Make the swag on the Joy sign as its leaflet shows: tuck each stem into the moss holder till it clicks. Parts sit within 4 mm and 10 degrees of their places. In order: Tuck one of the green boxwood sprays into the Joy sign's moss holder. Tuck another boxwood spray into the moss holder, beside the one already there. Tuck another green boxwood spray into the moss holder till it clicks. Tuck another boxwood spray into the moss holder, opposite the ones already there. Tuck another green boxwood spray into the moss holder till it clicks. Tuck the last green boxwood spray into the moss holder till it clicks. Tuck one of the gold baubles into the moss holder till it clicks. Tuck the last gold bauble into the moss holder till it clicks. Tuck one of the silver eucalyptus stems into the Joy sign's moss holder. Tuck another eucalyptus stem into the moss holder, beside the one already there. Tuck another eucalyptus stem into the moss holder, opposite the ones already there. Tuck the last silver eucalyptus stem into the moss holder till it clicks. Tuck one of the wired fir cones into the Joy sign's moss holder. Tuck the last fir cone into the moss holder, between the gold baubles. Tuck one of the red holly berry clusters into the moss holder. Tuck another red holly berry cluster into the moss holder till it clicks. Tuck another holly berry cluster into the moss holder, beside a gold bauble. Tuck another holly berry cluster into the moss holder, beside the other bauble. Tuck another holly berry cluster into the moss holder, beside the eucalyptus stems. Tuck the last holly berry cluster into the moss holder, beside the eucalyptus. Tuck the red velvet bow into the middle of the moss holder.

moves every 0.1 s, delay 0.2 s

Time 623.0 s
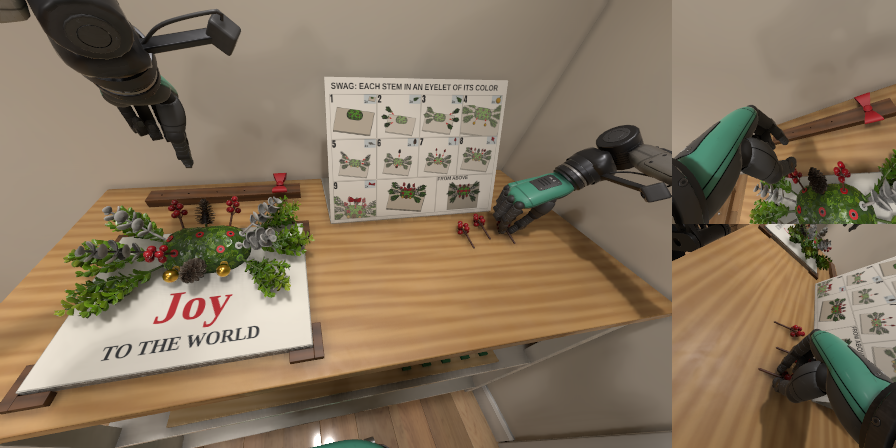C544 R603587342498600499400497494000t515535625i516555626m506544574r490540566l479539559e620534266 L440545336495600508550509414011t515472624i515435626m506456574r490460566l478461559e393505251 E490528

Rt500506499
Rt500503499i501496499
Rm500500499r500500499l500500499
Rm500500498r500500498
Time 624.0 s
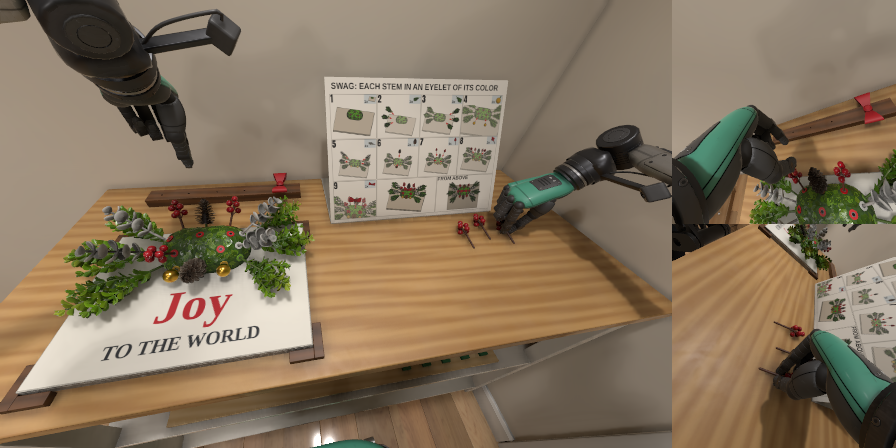C544 R603587342497600499400497494000t515537625i517552626m506544572r490540564l478539557e620534266 L440545336495600508550509414011t515472624i515435626m506456574r490460566l478461559e393505251 E490528

R500491500m500500498r500501498
R500485499
R500481499
R500481500
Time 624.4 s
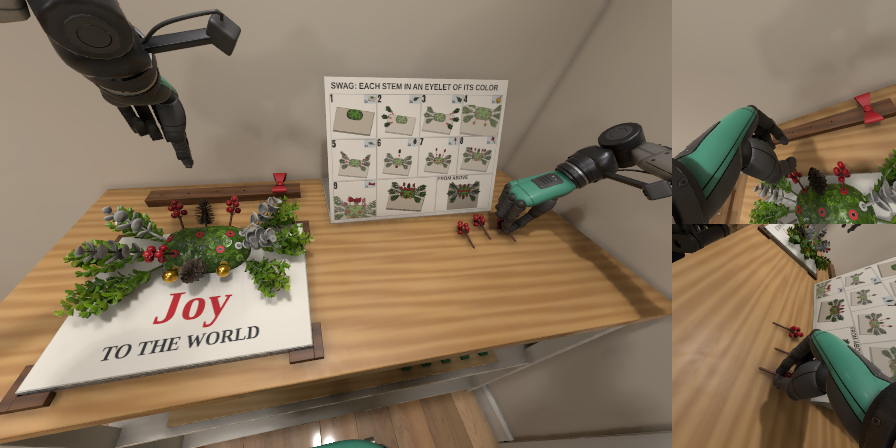C544 R603584342497600499400497494000t515537624i516552626m506544569r490541561l479540555e620533266 L440545336495600508550509414011t515472624i515435626m506456574r490460566l478461559e393505251 E490528

R499483500
R499490500
hold
hold
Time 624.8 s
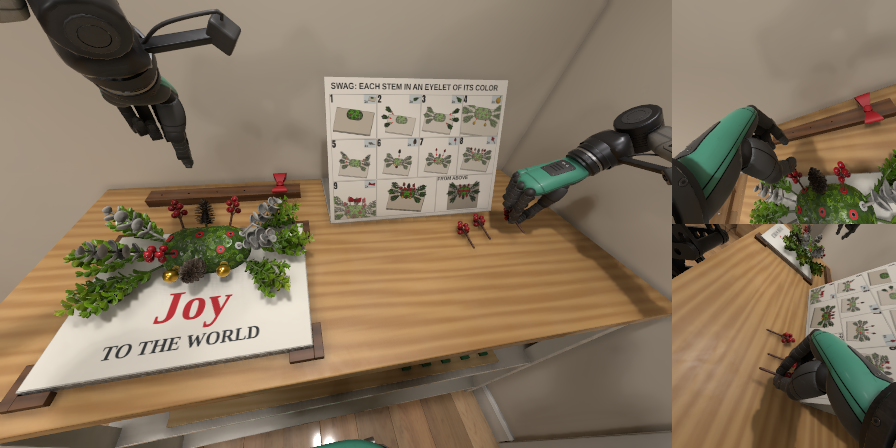C544 R603577342498600499400498494000t515537624i516552626m506544569r490541561l479540555e620532266 L440545336495600508550509414011t515472624i515435626m506456574r490460566l478461559e393505251 E490528

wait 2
R492497498
R482496496
R471496493
R462498491
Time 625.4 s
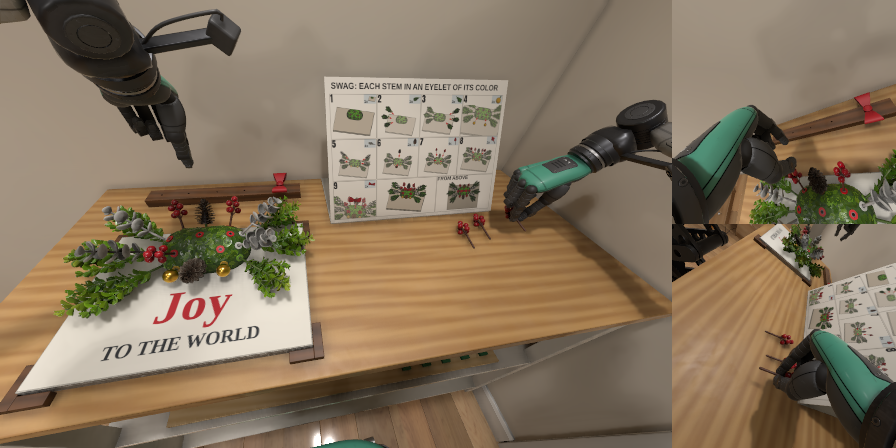C544 R599576341498600499400498494000t515537624i516552626m506544569r490541561l479540555e620532265 L440545336495600508550509414011t515472624i515435626m506456574r490460566l478461559e393505251 E490528

R455498490
R451499489500500501500
R449499489
R448499489e500497500
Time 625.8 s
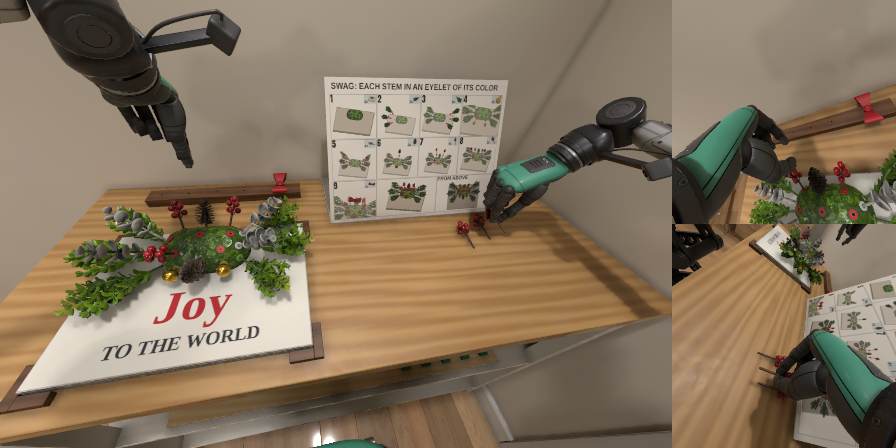C544 R584576337498600499400498494000t515537624i516552626m506544569r490541561l479540555e622532261 L440545336495600508550509414011t515472624i515435626m506456574r490460566l478461559e393505251 E490528

R448499488e498497504
R448499488e497498506
R448502488e496499508
R449502489
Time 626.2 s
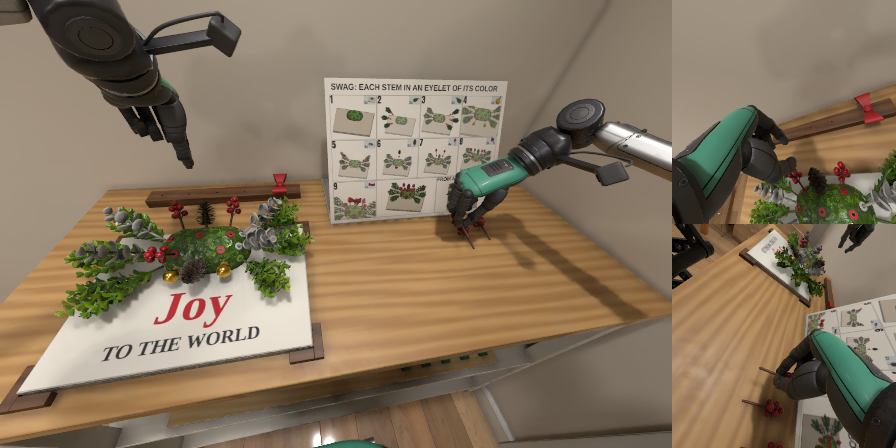C544 R563576332498600499400498494000t515537624i516552626m506544569r490541561l479540555e621532263 L440545336495600508550509414011t515472624i515435626m506456574r490460566l478461559e393505251 E490528

R449504489
R449506489
R450509489
R453512489
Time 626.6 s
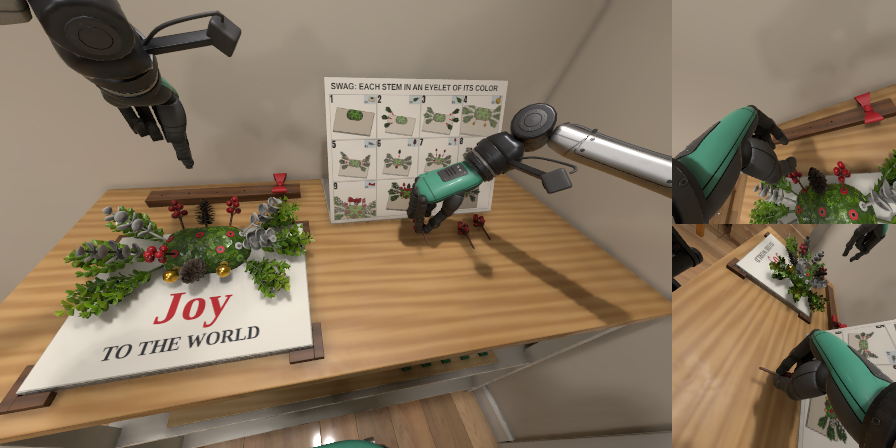C544 R539578327498600499400498494000t515537624i516552626m506544569r490541561l479540555e618532269 L440545336495600508550509414011t515472624i515435626m506456574r490460566l478461559e393505251 E490528

R461514491e487500517
R470515493
R482514496
R493513498
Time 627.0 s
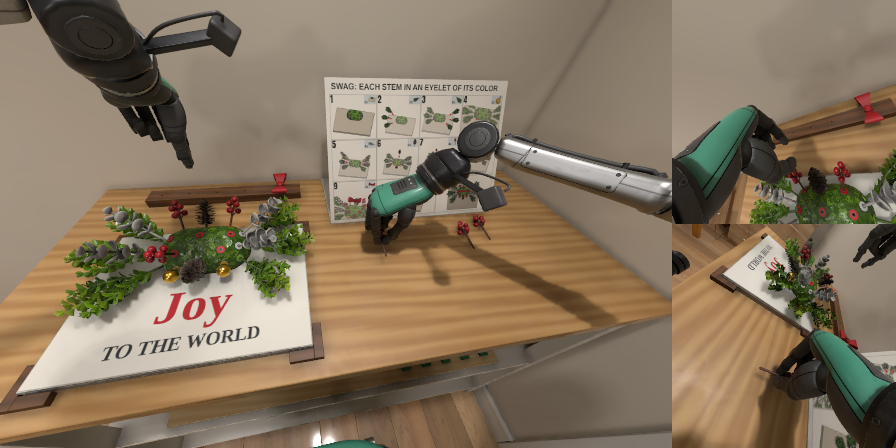C544 R523583323498600499400498494000t515537624i516552626m506544569r490541561l479540555e612532276 L440545336495600508550509414011t515472624i515435626m506456574r490460566l478461559e393505251 E490528

R499508500
hold
hold
hold
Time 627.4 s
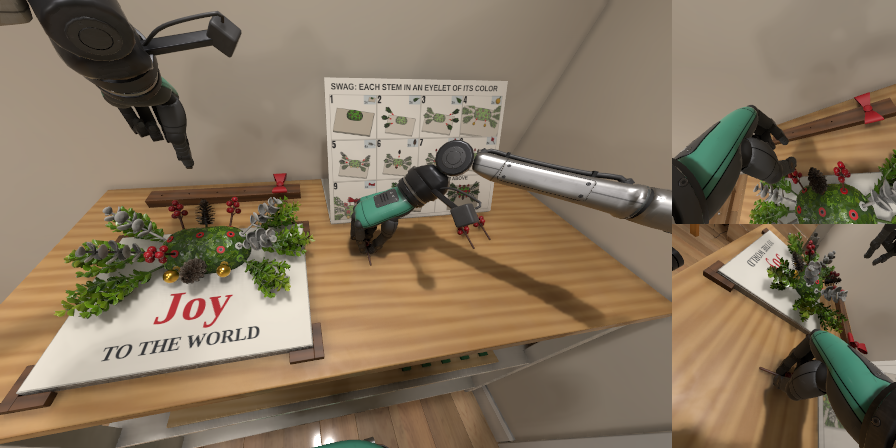C544 R520587322497600499400497494000t515537624i516552626m506544569r490541561l479540555e611534277 L440545336495600508550509414011t515472624i515435626m506456574r490460566l478461559e393505251 E490528

hold
Rt500503499i500498499 L509498498500501500500
R500498499t499500500i500499500 L519498497500504500500
R501489500t500499500i500501500 L527501495500510499500
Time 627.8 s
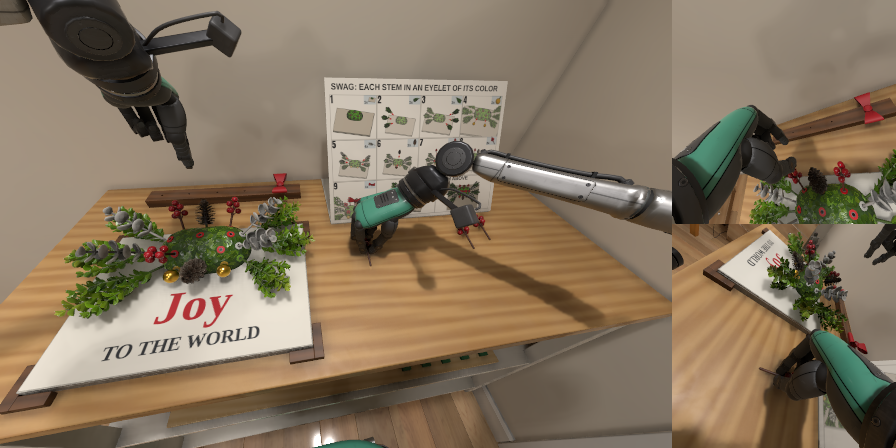C544 R520587323497600499400497494000t515537624i516552626m506544569r490541561l479540555e612534277 L440545336496600508550509414011t515472624i515435626m506456574r490460566l478461559e394505251 E490528

R501478502t500498500i500501500 L530506495500515499500
R500465506500501500500t501497500i500502499 L530508495500519498500
R499456511500502501500t500497500i499505500 L528509495499520498500e499504501
R500449516500503501500t500492500i498516501m500500502r500500502l500500501e494484506 L526508496499520498500e499503501
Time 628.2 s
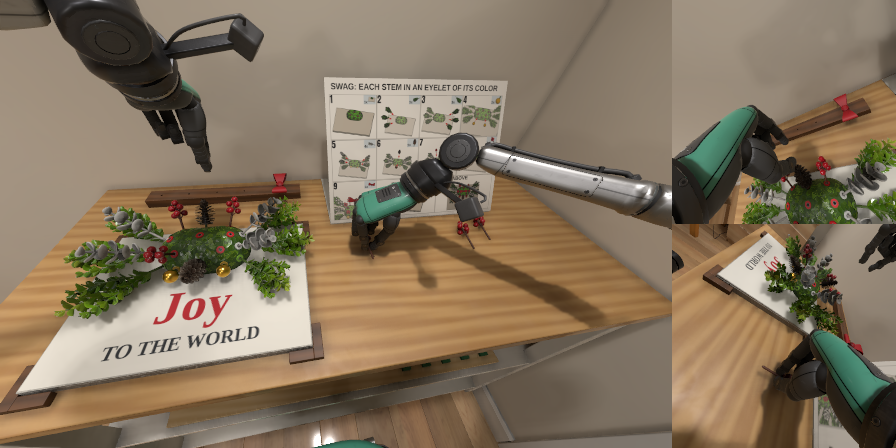C544 R520579324497600499400497495000t515535624i517550625m506544569r490541561l479540555e611532277 L453547334498600508532508406011t515472624i515435626m506456574r490460566l478461559e395506253 E490528

R501446518500505501500i498518501m500500504l500499502e492482507 L527508496500520498500
R500445519500506502500t500496500i499511499m500500504l500499503e490482508 L527508496500520498500
R500446519500506502500i500503499r499500502e489484509 L526510495499519498500
R500446521500506501500m500500502l500500502e486481510 L526509496499519498500
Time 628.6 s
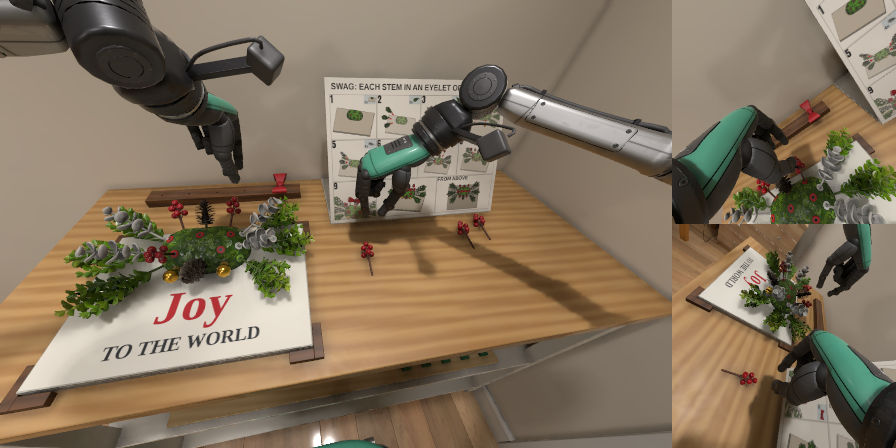C544 R520557331495600500400495501012t515528624i515566626m506544572r491541563l479540557e608525280 L464551333503600507504507400011t515472624i515435626m506456574r490460566l478461559e395508254 E490528

R501447521500506501500r500500502 L526510496499520498500
R500444521501506502500r500499501 L527507496499520498500
R500446519501506502500r500499501 L527510495499520498500
R500448519500505501500e478476508 L527509496499520498500
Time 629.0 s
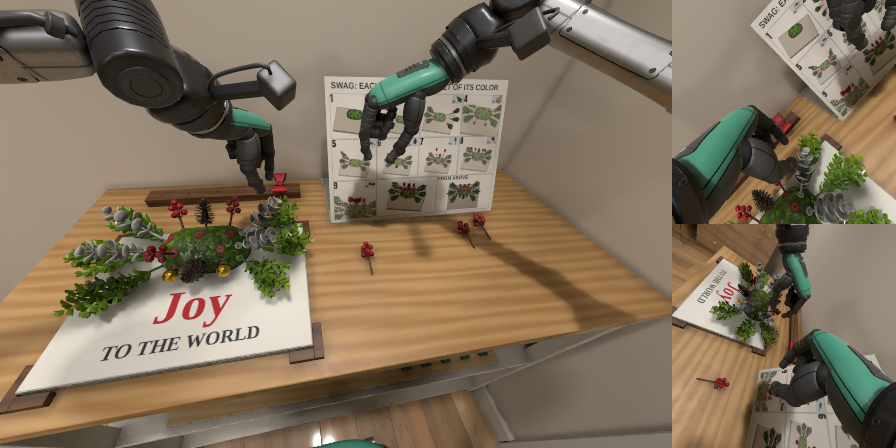C544 R520537339493600500401493509012t515528625i515565626m506544574r490541565l479539559e602517284 L474554331506600505479506402011t515472624i515435626m506456574r490460566l478461559e396511257 E490528

R500452519500505501500 L526509497499519499500
R500460515 L526509497499519499500
R501470511501502500500 L527509496498520499500e511506512
R501483506 L527509496498520499500
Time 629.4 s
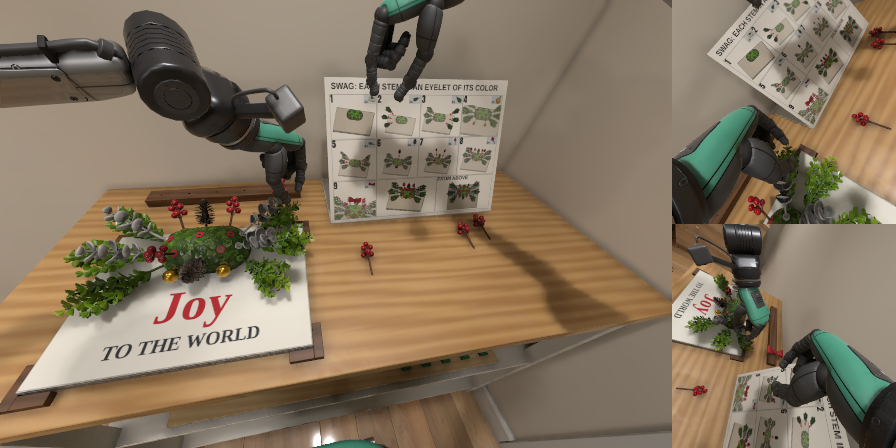C544 R520515347491600500402491516012t515528625i515565626m506544574r490540566l479539559e593508288 L487558329509600501449505414011t515472624i515435626m506456574r490460566l478461559e399515262 E490528

R500493502 L527509496499519499500
L527510496499519499500
L527510496498519499500
L527510496498520499500
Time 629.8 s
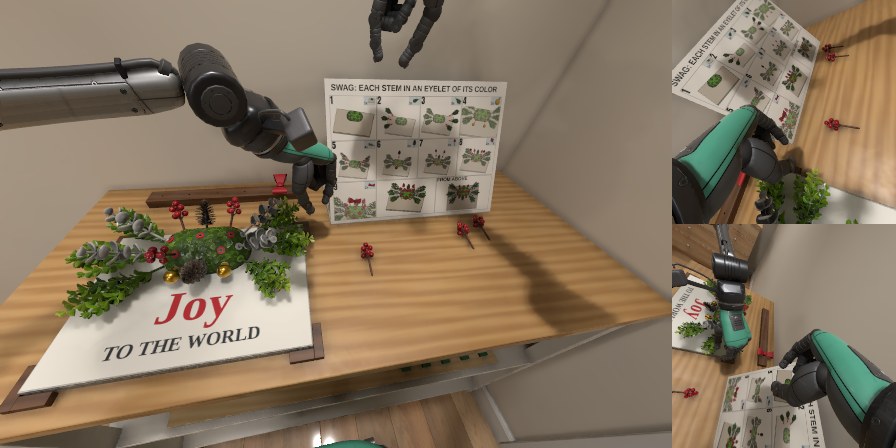C544 R520511349491600501402491517012t515528625i515565626m506544574r490540566l479539559e590506289 L497562328509600497430504429011t515472624i515435626m506456574r490460566l478461559e405519268 E490528

L527511496499520499500
L527511496499520499500
L527513496499519500500
L525520496499515500500e525513512
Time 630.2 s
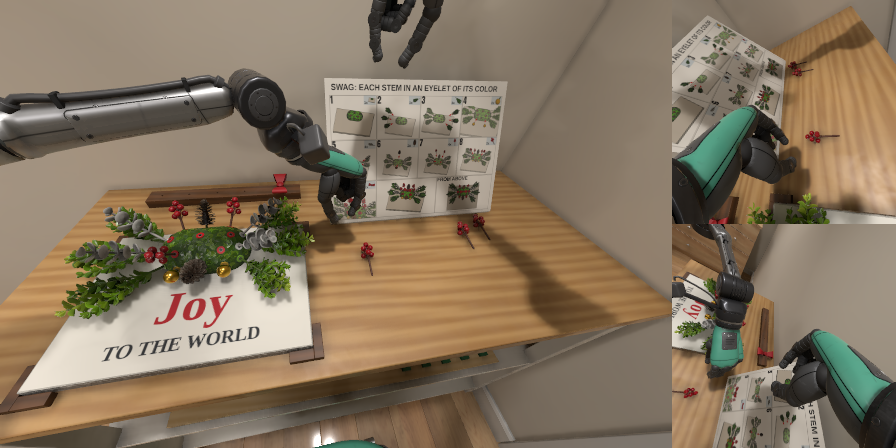C544 R520511349491600501402491517012t515528625i515565626m506544574r490540566l479539559e590506289 L510567326508599491411503455011t515472624i515435626m506456574r490460566l478461559e415526275 E490528

L522526496499510500500e521513509
L514525496500505500500e512512505
L506520497500502500500e504510502
L501510499
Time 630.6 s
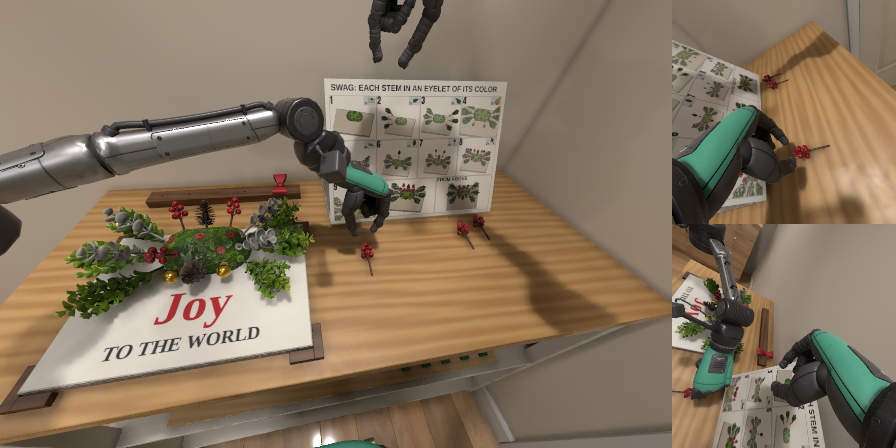C544 R520511349491600501402491517012t515528625i515565626m506544574r490540566l479539559e590506289 L518576325506599488405502470011t515472624i515435626m506456574r490460566l478461559e423531279 E490528

L500504499
hold
hold
hold
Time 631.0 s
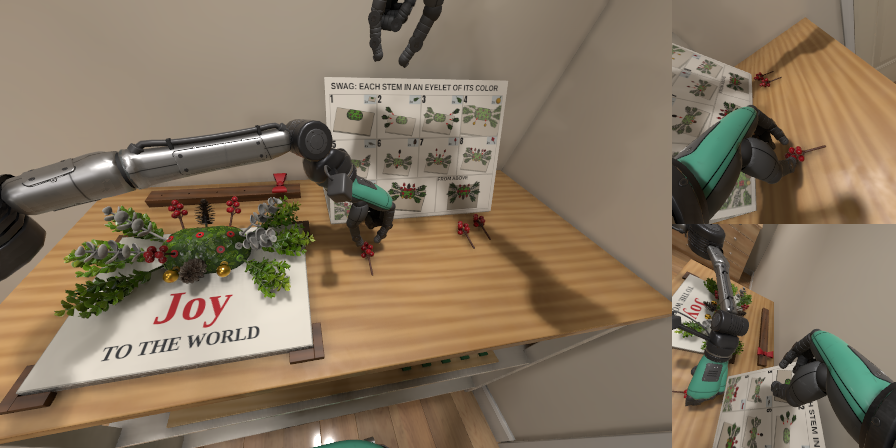C544 R520510349491600501402491517012t515528625i515565626m506544574r490540566l479539559e590506289 L519580324506599488404502471011t515472624i515435626m506456574r490460566l478461559e423532279 E490528

hold
L500504496500501499500
L501509492500502499500
L502511490500502500500
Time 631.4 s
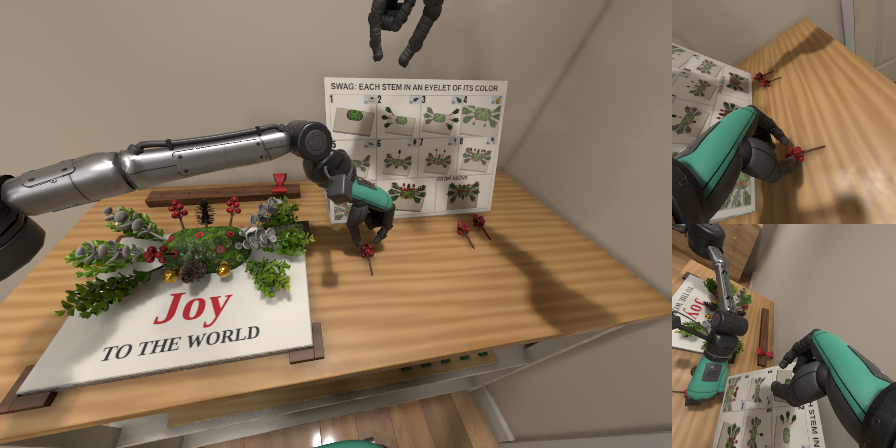C544 R520511349491600501402491517012t515528625i515565626m506544574r490540566l479539559e590506289 L519580324506599488404503472011t515472624i515435626m506456574r490460566l478461559e423533279 E490528

L502511491500502500500
L501510494
L501509496
L501506498
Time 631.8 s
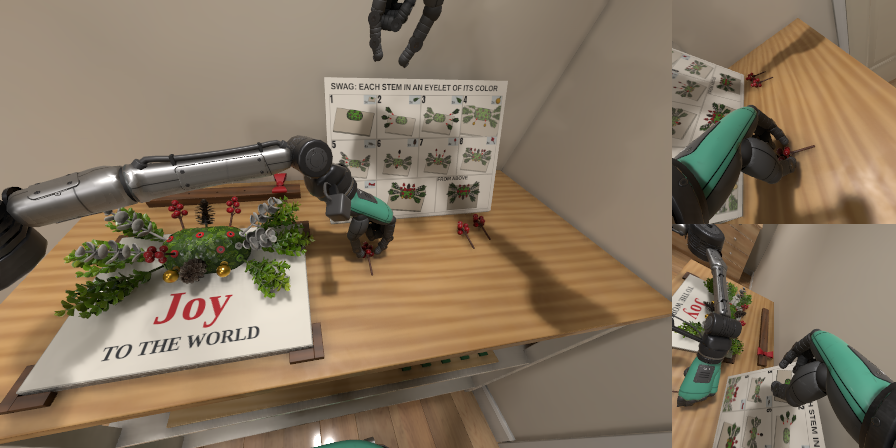C544 R520511349491600501402491517012t515528625i515565626m506544574r490540566l479539559e590506289 L520585320506599488403503474011t515472624i515435626m506456574r490460566l478461559e422535279 E490528

L500505499
hold
hold
hold
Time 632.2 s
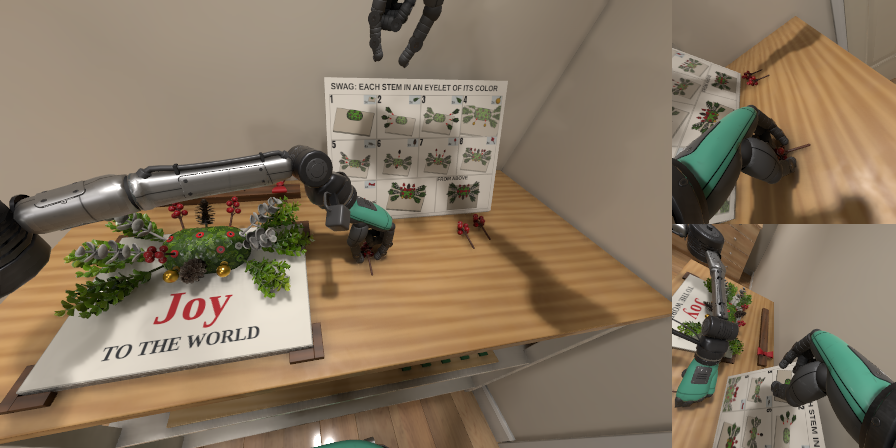C544 R520511349491600501402491517012t515528625i515565626m506544574r490540566l479539559e590506289 L520587320506599488403503474010t515471624i515435626m506456574r490460566l478461559e422536278 E490528

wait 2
Lt500501501
L500500499t500499501i501505500
Lt500496501i501507500
L500500500t501495500i501507500
Lt501493500i501507500
Lt500493499i500507499
Lt500494499i501507499
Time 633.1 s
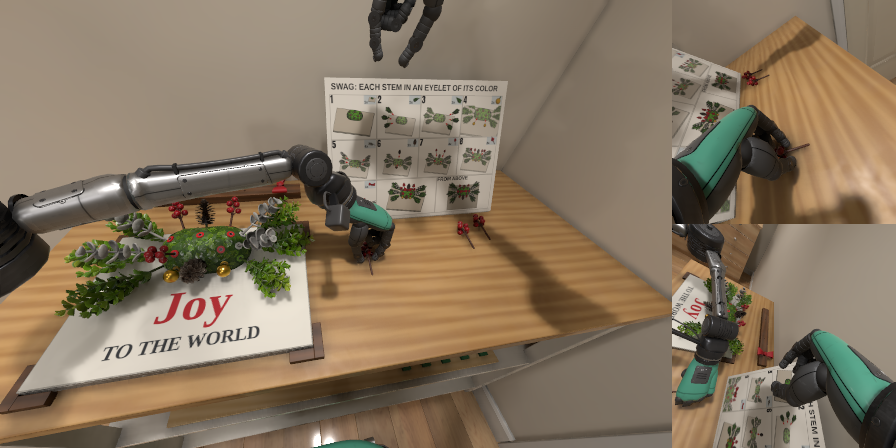C544 R520511349491600501402491517012t515528625i515565626m506544574r490540566l479539559e590506289 L520587320506599488403503474003t515467625i516443626m506457574r490460566l478461559e422536279 E490528

Lt500494499
Lt500498499i500502499
Li500502499m500500499r500500499
Lm500500498r500499498l501500499
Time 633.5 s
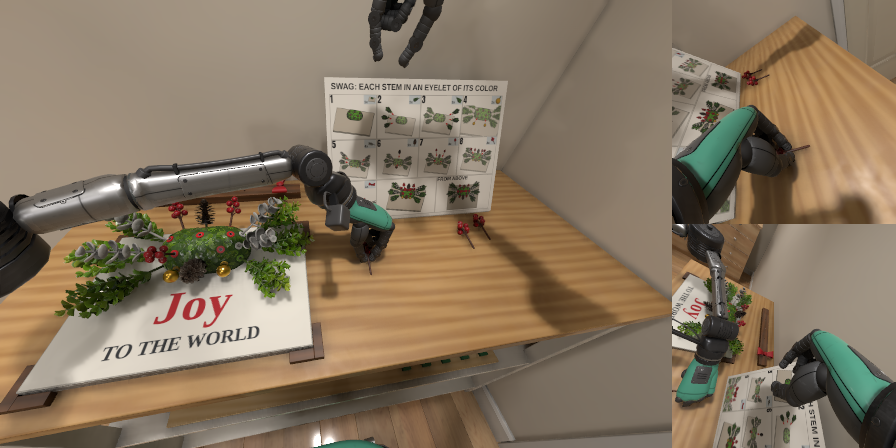C544 R520510349491600501402491517012t515528625i515565626m506544574r490540566l479539559e590506289 L520587320506599488403503474000t515463625i517447626m506457574r490460566l478461559e422536278 E490528

hold
Lt501497499i501503499m500500498l500500498
Lt501496499i501504499m500500498r500500498
L500499500m500500497r500500497l500500498
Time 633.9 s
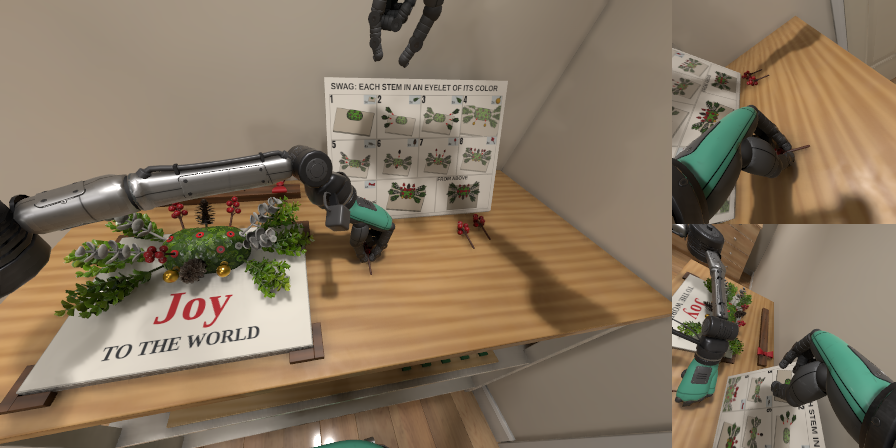C544 R520510349491600501402491517012t515528625i515565626m506544574r490540566l479539559e590506289 L520587320506599488403503474000t515464624i516447625m506456572r490459564l479461558e422536278 E490528

L500496500t500496499m500500497l500499498
L500491499
L500485499i500504498r500499499
L500480500e500489500
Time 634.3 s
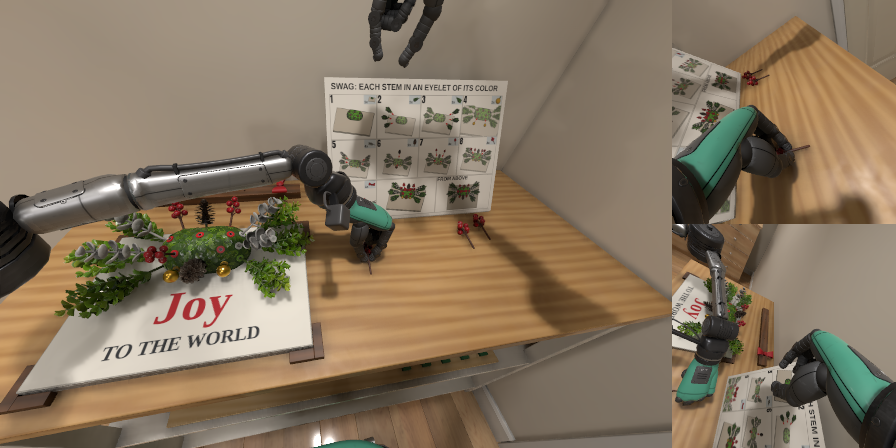C544 R520510349491600501402491517012t515528625i515565626m506544574r490540566l479539559e590506289 L520586320506599488403503474000t515463624i517448626m506456569r490459561l478460556e422536278 E490528

L500480500e500488500
L500484500e500491500
L500491499
L500496500
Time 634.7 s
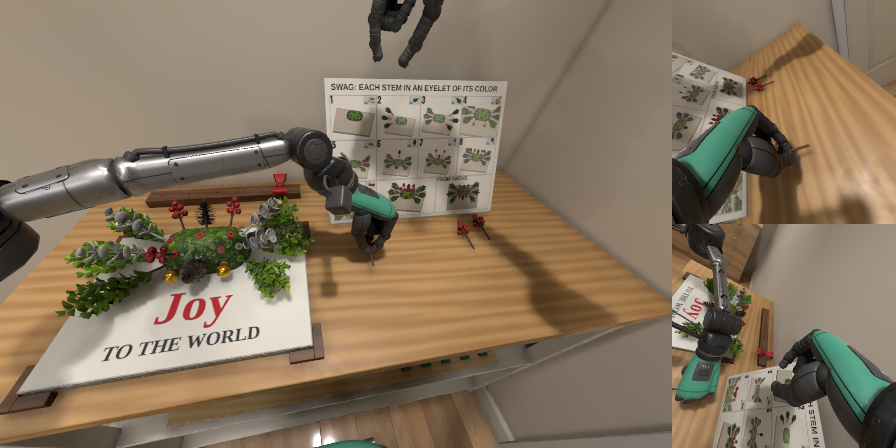C544 R520511349491600501402491517012t515528625i515565626m506544574r490540566l479539559e590506289 L520578320506599488403503474000t515463624i517448625m506456569r490458561l478460555e422532279 E490528

hold
hold
hold
L496493494500497500500
